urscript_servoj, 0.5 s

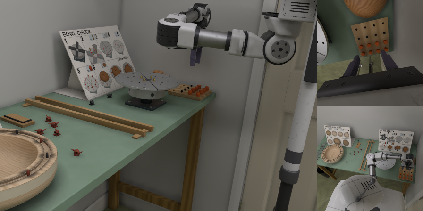R joints -22 91 79 114 -95 -98 87, 606 -256 158, 0 -2 -100, 1 -100 2, 61. Torso joints 668. Base. Camera 92 1239 468, 39 -86 -32, -90 -44 8
servoj([-0.3918, 1.5827, 1.3854, 1.9939, -1.6609, -1.7103, 1.5223])
rq_move(114)
set_torso([0.668])
set_base([0.000, 0.000, 0.0000])

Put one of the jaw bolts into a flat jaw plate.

servoj([-0.5265, 1.4694, 1.5434, 2.0002, -1.4816, -1.6035, 1.6922])
rq_move(207)
set_torso([0.669])
